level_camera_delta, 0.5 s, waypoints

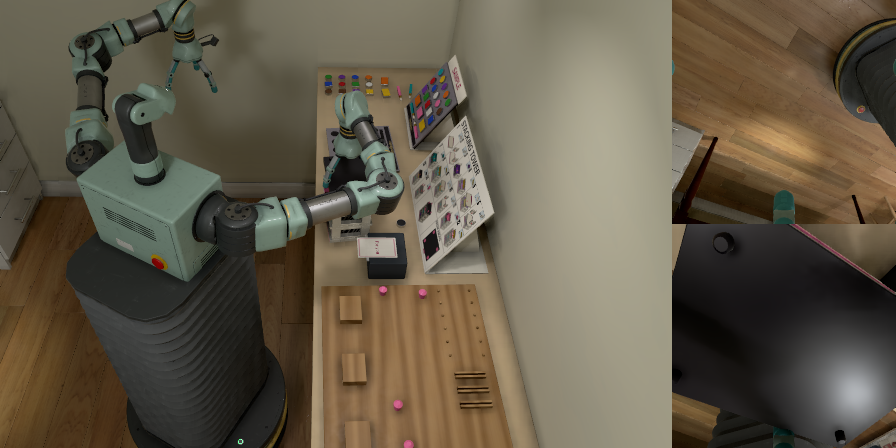R 61 1191 1294, 0 100 -1, 14 -1 -99, 142, tips 0 -81 146, 72 41 146, -71 41 146. L -430 1083 1593, 0 100 0, 88 0 -48, 142, tips 0 82 147, 71 -41 147, -71 -41 147. Base. Camera 1391, 2 74 67, 100 -2 0

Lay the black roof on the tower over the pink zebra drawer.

R500507500500500500491t499502501i487497504m511497503 L500500500500500500500 B500500500
